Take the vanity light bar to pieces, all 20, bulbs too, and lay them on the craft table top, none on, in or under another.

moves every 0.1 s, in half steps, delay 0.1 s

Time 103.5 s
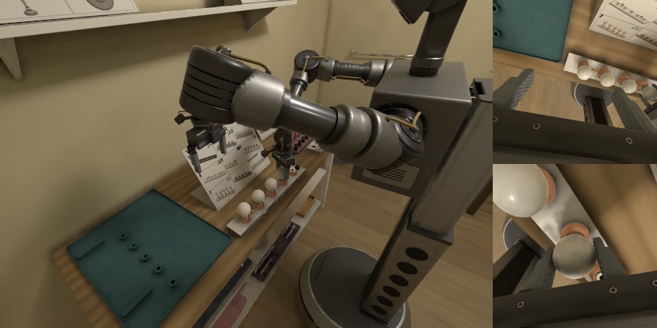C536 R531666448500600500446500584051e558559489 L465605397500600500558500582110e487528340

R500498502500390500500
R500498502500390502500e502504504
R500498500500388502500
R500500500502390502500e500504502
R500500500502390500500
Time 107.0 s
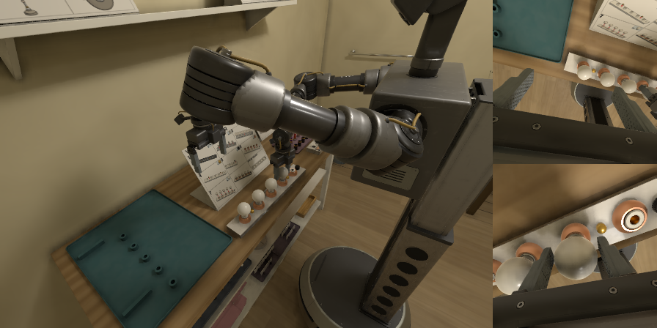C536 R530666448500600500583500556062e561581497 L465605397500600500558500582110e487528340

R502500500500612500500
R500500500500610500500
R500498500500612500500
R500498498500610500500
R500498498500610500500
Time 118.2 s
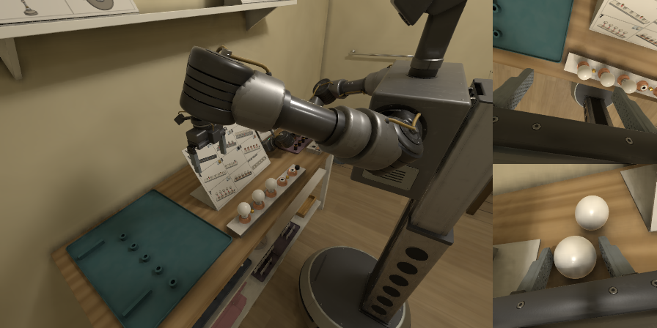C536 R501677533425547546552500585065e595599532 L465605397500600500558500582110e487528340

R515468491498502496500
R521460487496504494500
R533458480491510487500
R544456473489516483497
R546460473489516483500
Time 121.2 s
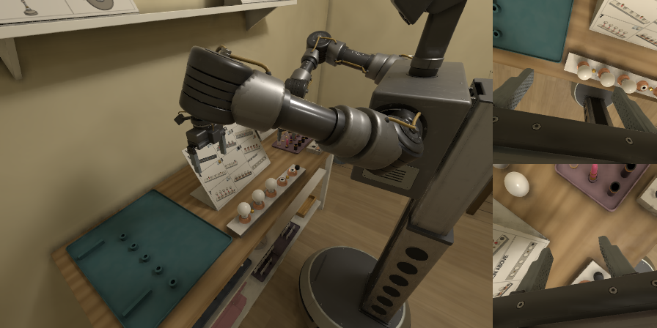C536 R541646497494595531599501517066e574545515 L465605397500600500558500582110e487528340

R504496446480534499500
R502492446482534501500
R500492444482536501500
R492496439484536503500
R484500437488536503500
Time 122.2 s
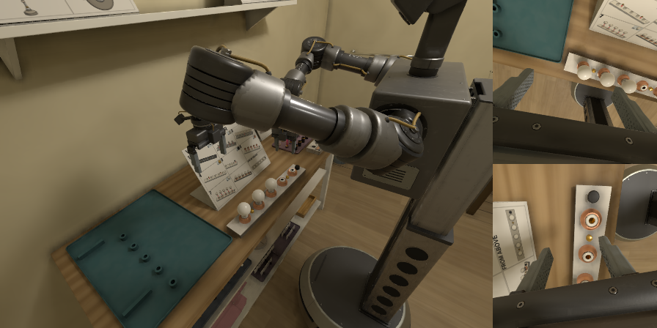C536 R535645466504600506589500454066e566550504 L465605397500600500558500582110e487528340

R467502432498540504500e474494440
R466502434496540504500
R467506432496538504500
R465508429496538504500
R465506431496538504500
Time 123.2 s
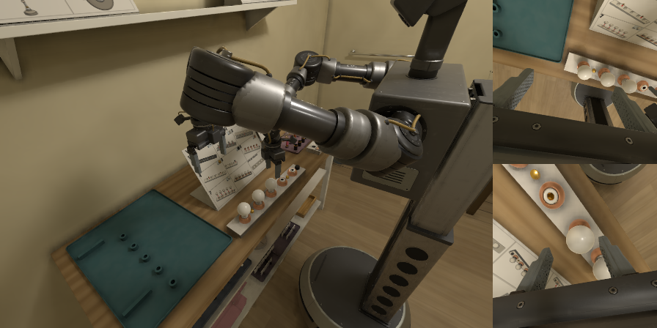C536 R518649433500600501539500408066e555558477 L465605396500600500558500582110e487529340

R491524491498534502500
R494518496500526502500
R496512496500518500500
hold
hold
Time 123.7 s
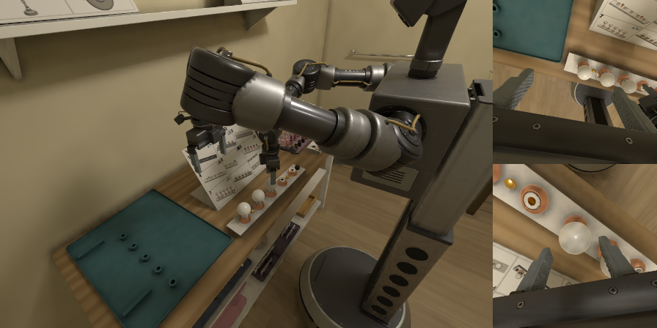C536 R516655431500600500513500401066e553564474 L465605397500600500558500582110e487529340

hold
R500504500
R502512500
R502522500
R502528502500500500503
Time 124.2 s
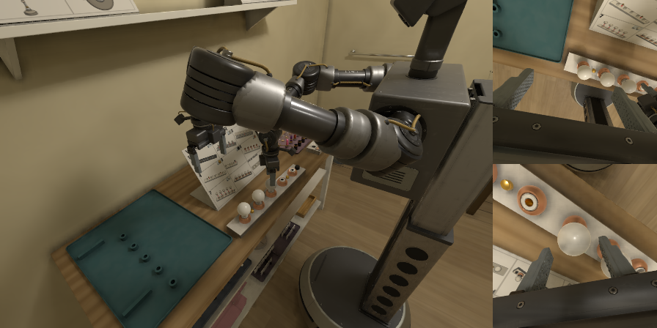C536 R516656431500600500512500401066e553565474 L465605397500600500558500582110e487529340

R500532502
R502534500
R502534498500500500496e499516492
R502530498
R502522498
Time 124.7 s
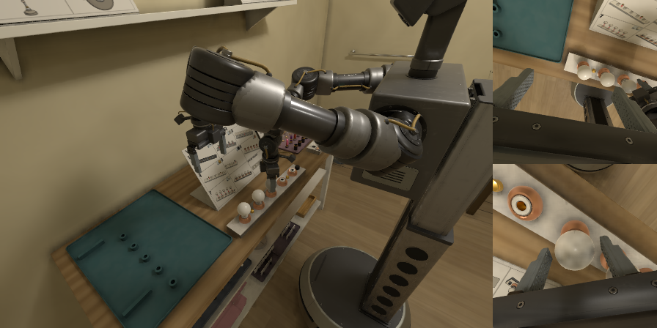C536 R516665431500600500512500401066e553570473 L465605397500600500558500582110e487529340

R502514500
R500506502
hold
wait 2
R500500500500500500496
hold
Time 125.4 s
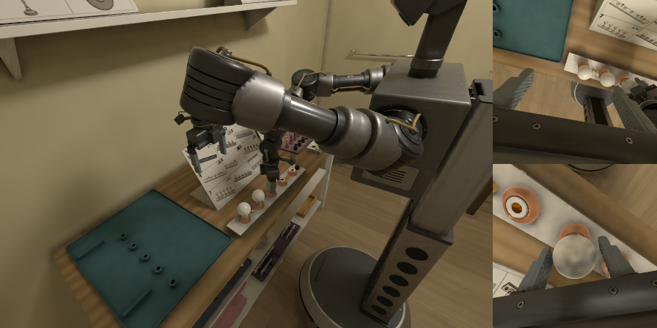C536 R516667431500600500512500401065e553572473 L465605397500600500558500582110e487528340

hold
R502498500500500500496
R502498500500500500496
R500500500500500500496
R500500500500500500496
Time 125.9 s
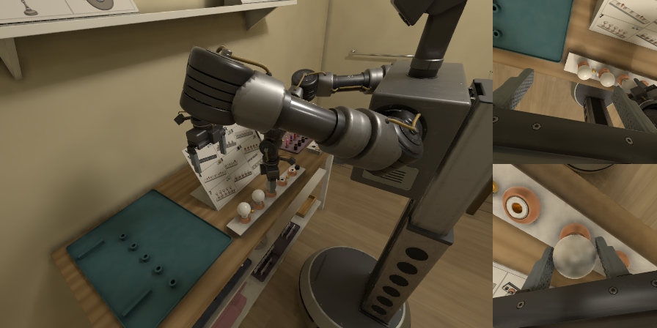C536 R516667431500600500512500401054e553572473 L465605397500600500558500582110e487528340

R500500500500500500496
R500500500500500500496
hold
R502500500500492500496
R502500500500476500500
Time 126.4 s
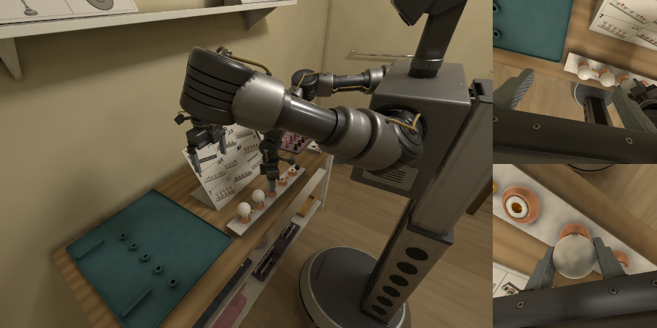C536 R516667431500600500512500401051e553572472 L465605397500600500558500582110e487528340

R502500500500452500500
R500498500500422500500
R500498500500400500500
R500498500500388500500e499480492
R500498500500386502500e500490496
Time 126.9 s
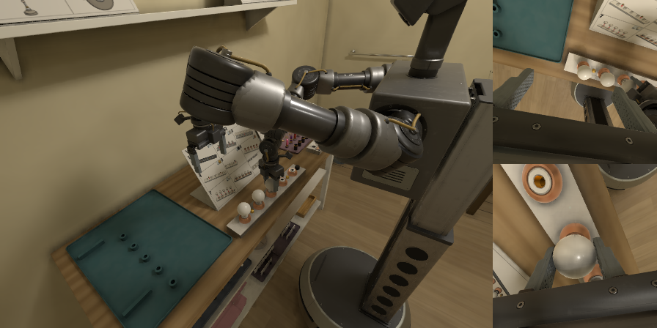C536 R516667431500600500565500424051e553569471 L465605397500600500558500582110e487528340

R500498500500384502500e500498498 Le500498500
R500498500500386500500e500500500
R500498500502384500500e500500500
R500496500500386500500e500498500 Le500496500
R500498500500384502500e500496500
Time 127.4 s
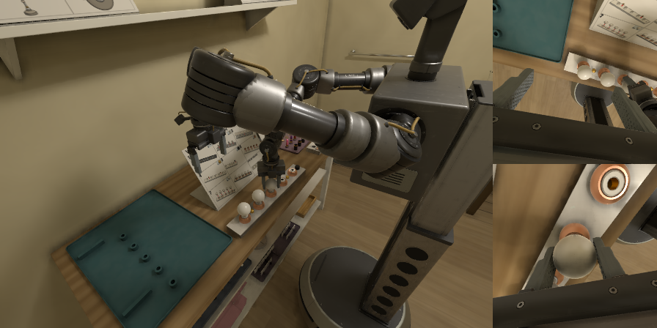C536 R516667431500600500599500515051e553568471 L465605397500600500558500582110e487529340

R500500500500384502500e500498500 Le496492500
R500502500500384502500e500500500
R500500500500386500500e500502502
R500500500500384500500e500500502
R500500500500386500500e500500502
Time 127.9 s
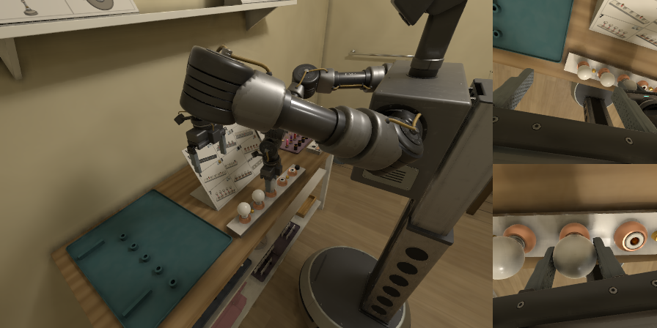C536 R516667431500600500539500592051e553567471 L465605397500600500558500582110e487528340

R502498500500386500500e500498502
R502498500500384500500e500500502
R500498500500384500500e500498502
R500500500500384500500e500498500
R500498500500384500500e500498502
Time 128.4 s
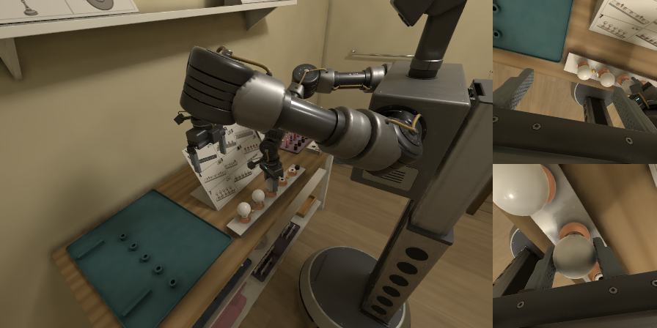C536 R516667431500600500443500582051e553567471 L465605397500600500558500582110e487528340

R500498500500386500500e500498502
R500498500500384500500e500500502
R500498500500386500500e500500502
R500498500500386500500e500502502
R498498500500388500500e500502500
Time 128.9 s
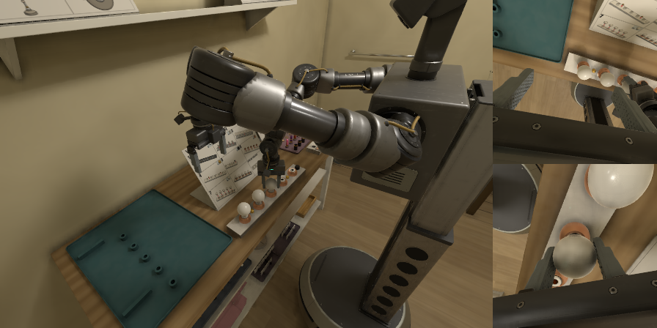C536 R516667431500600500400500505051e553567471 L465605397500600500558500582110e487529340

R498498500500392500500e500502500
R500498498500408500500
R500498498500434500500e500500502
R500500498500460500515 Le498502500
R500498500498484500511
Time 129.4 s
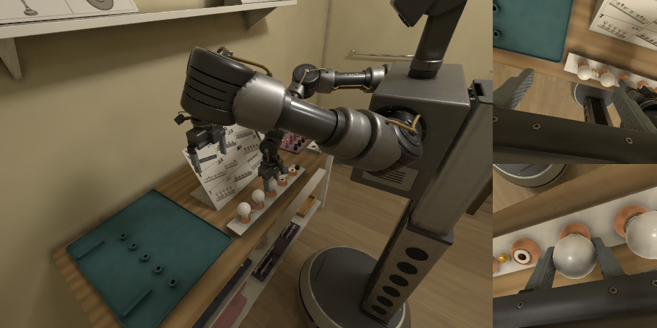C536 R516667431500600501432500426051e553567470 L465605397500600500558500582110e487529340

hold
hold
R500500500500500500500
R500500500
R500500500500508500500
R500500500500524500500
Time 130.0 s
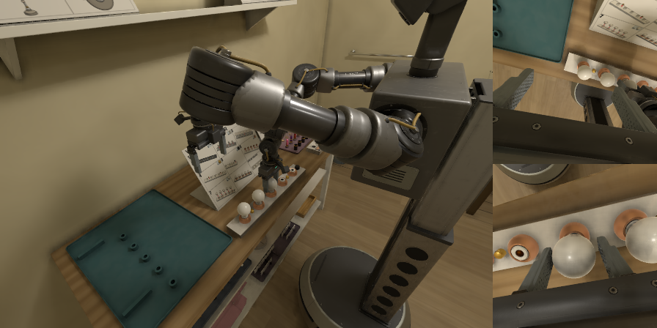C536 R516667431500600500435500424062e553567470 L465605397500600500558500582110e487528340

R500500500500548500500
R502500500500576500500
R502500500500598500500
R500500500500610500500
R500500502500614500500
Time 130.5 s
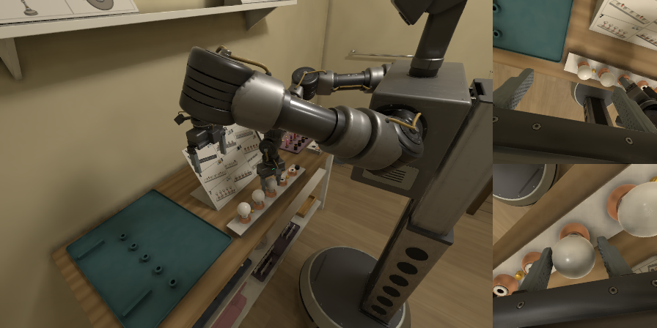C536 R516667431500600500410500456062e553571472 L465605397500600500558500582110e487528340

R502500502500616500500
R502500500500614500500e500504502
R502500498500614500500e500496498
R502498500500614500500e500494498
R502500500500614500500e500500500 Le500500500
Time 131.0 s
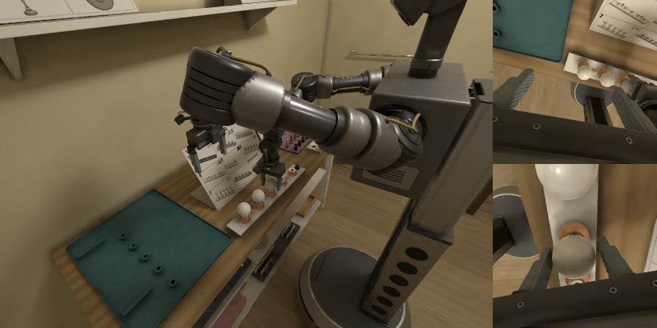C536 R516667431500600500420500560062e553575474 L465605397500600500558500582110e487528340

R500502502500614500500
R500502500500616500500e500502500
R498496502500614500500e500494498
R500500500500612500500e498494496
R502500500500616500500e500500500
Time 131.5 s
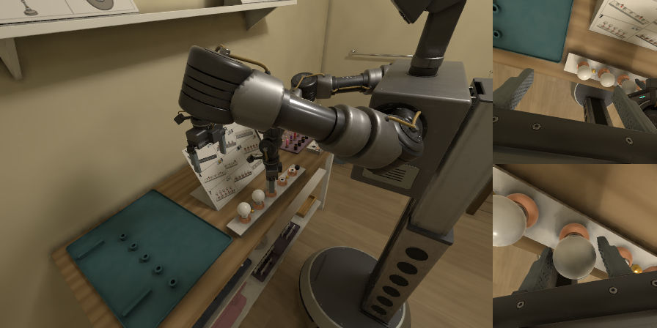C536 R516667431500600500508500600062e553575474 L465605397500600500558500582110e487528340

R502500500500614500500e500500500
R500498500500616500500e498496500 Le504502500
R500502500500616500500e498500498
R502500498500616500500e500502500
R500496498500616500500
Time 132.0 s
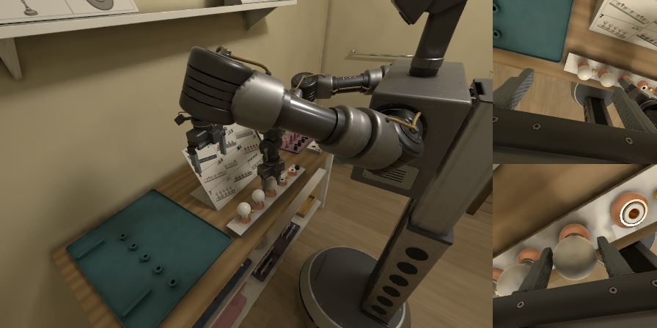C536 R516667431500600500589500546062e553575474 L465605397500600500558500582110e487529340

R502500500500614500500e500502500
R500500502500614500500e500492500
R500500500500616500500e500492498 Le500500500
R500498500498614500500e500502500
R498498500498612500500e500498500
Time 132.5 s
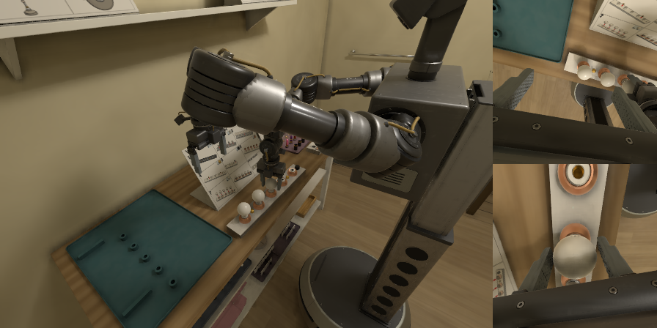C536 R516667431500600500586500449062e553575474 L465605397500600500558500582110e487529340

R500504502500606500500e500502500
R500500500500592500500e498496498 Le502504500
R500496498500566500500
R500498500500540500500
hold
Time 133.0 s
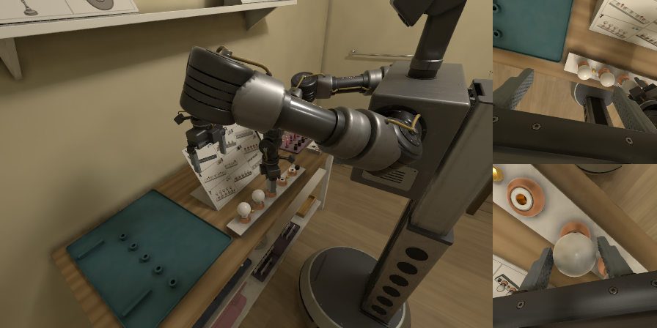C536 R516666431499600500519500402062e553575473 L465604397500600500558500582110e487528340

R500500502500504500500
hold
hold
R502498500500500500496
hold
hold
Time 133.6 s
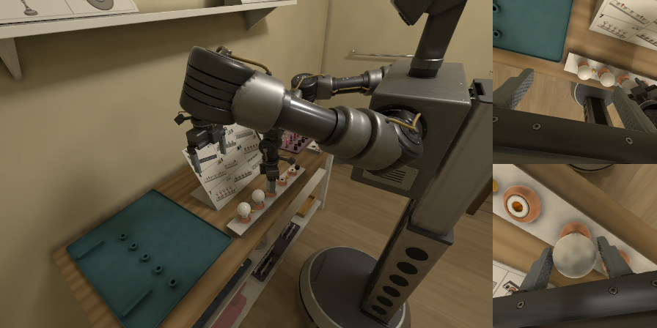C536 R516667431500600500511500401062e553576474 L465605397500600500558500582110e487528340

R500500500500500500496
R500500500500500500496
R500500500500500500496
R500500500500500500496
R500500500500500500496
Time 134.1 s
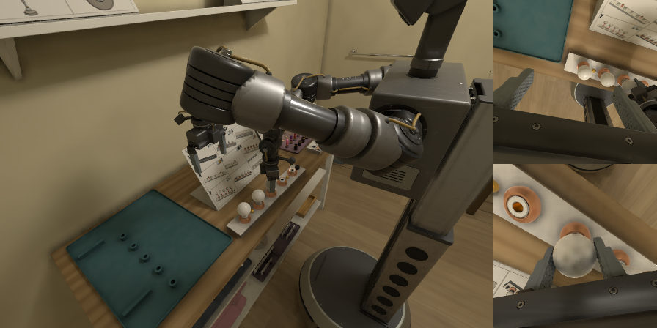C536 R516667431500600500511500401052e553576474 L465605397500600500558500582110e487528340

hold
R502500500500500500496
R502500500500496500500
R502500500500484500500
R502500500500466500500e498484498
R502500500500438500500
R500500500500410500500
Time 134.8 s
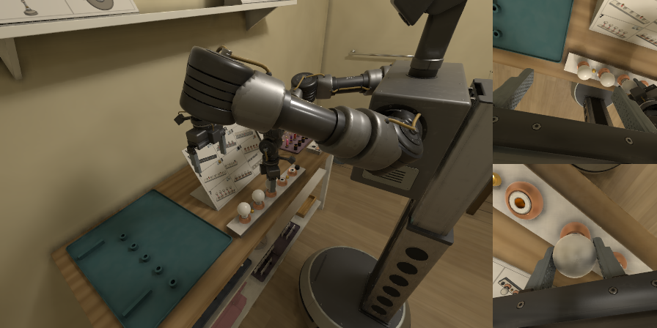C536 R516667431500600500522500403051e553574473 L465605397500600500558500582110e487529340

R500500500500394500500
R500500500500388500500e497466484
R500500502500386500500e499472488
R500500502500384500500e499486492
R500500502502386500500e500498498 Le500506500
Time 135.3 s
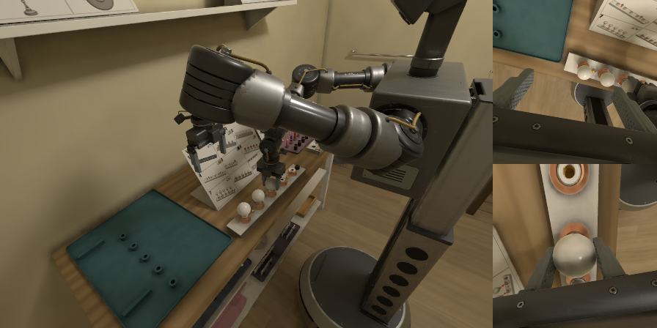C536 R516666431500600500590500456051e553567471 L465604397500600500558500582110e487527340

R500500502502384502500e500500500
R500500502500386502500e500500502
R500500502500386500500e500498502 Le504500500
R500500502500386500500e500498498
R500500500500384500500e500500500 Le508514501
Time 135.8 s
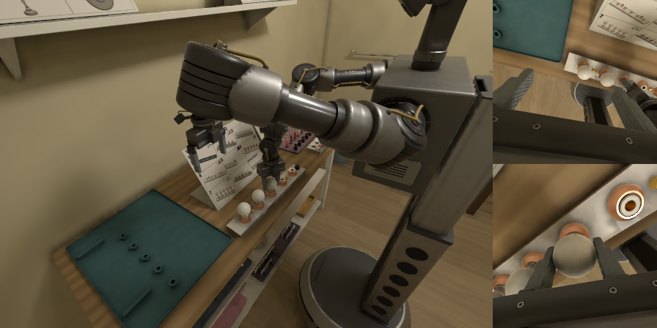C536 R516666431500600500585500553051e553567471 L465604397500600500558500582110e486527340

R500500502500384500500e500498500
R502500500500384500500e500500500 Le510510503
R500500500500384500500e500500500
R502500498502386500500e500504500
R500500498500384500500e500502500 Le506500500
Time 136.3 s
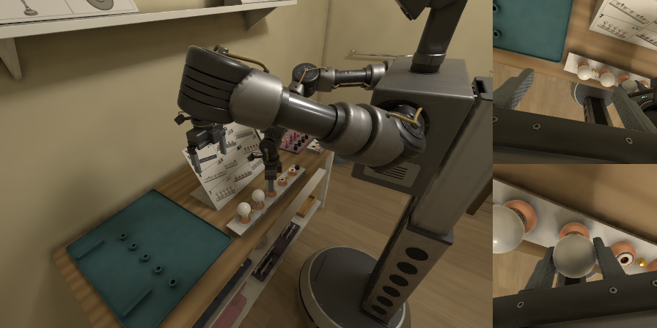C536 R516666431500600500500500600051e553567471 L465605397500600500558500582110e486528340

R500500500500384500500e500500500
R500500500500384500500e500500500
R500500498500384500500e500502500
R500500498500384500500e500500500 Le500498500
R500500498500386500500e500498500
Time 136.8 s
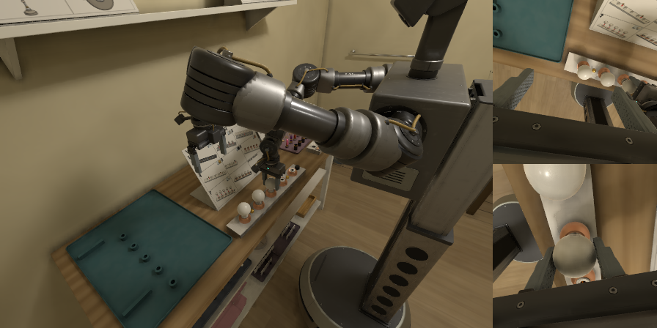C536 R516666431500600500415500553051e553567471 L465605397500600500558500582110e487529340

R500502500500384500500e500498500 Le496494500
R502500500500384500500e500502502
R500502498500390500500e500502500
R500500498500398500500e500502500 Le500502500
R500500500500420500500
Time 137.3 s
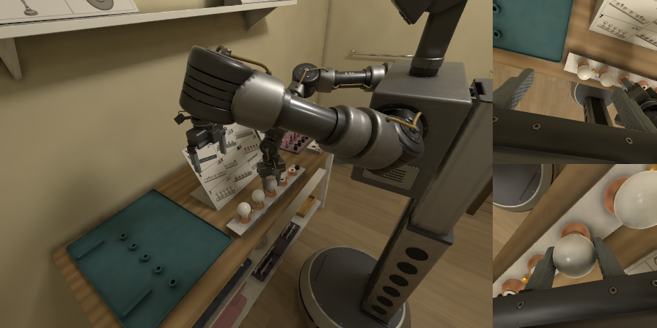C536 R516666431500600500410500457051e553567471 L465605397500600500558500582110e487529340

R500502500500446500514e500500500
R500500500500472500511
hold
hold
hold
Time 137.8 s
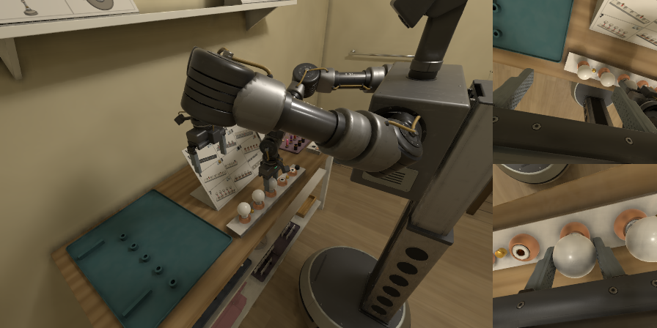C536 R516666431500600500435500424053e553567471 L465605397500600500558500582110e487529340

hold
R502500500500502500500
R500500500500516500500
R500498500500534500500
R500498500500564500500
R502500500500588500500
